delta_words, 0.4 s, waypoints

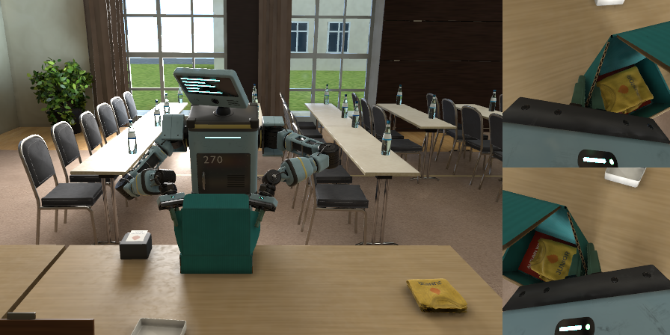R -296 730 1638, 32 75 -58, -86 -3 -51, 6. L 22 733 1640, -33 74 -58, -87 1 50, 7. Base. Camera 941, 0 29 96, 100 -1 0

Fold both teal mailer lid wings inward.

R right 1 down 1 away 1 cw 2 open 2 L left 1 ccw 2 open 1 B500500500
